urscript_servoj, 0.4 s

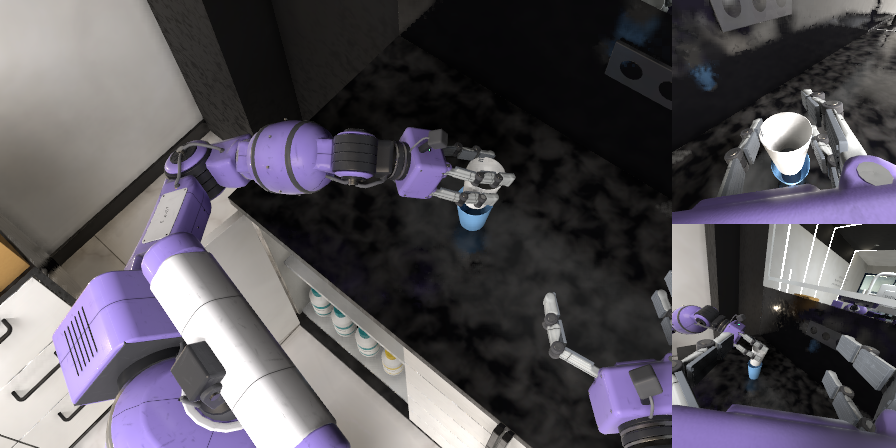R joints 49 56 47 123 -80 76 -6, 529 -274 1248, 68 73 -7, 73 -68 -2, 128. L joints 78 57 -30 117 -129 57 35, 687 2 1038, 67 -59 -45, -61 -78 12, 61. Torso joints 360. Camera 134 -310 2070, 27 38 -88, 67 -73 -11
servoj([0.8567, 0.9703, 0.8270, 2.1405, -1.3920, 1.3257, -0.1107]) # right
rq_move(0) # right
servoj([1.3549, 1.0027, -0.5178, 2.0507, -2.2432, 0.9869, 0.6053]) # left
rq_move(134) # left
set_torso([0.360])

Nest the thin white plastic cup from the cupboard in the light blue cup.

servoj([0.8558, 0.9698, 0.8268, 2.1414, -1.3930, 1.3254, -0.1105]) # right
servoj([1.2082, 0.9945, -0.4772, 2.1069, -2.3865, 0.8435, 0.6204]) # left
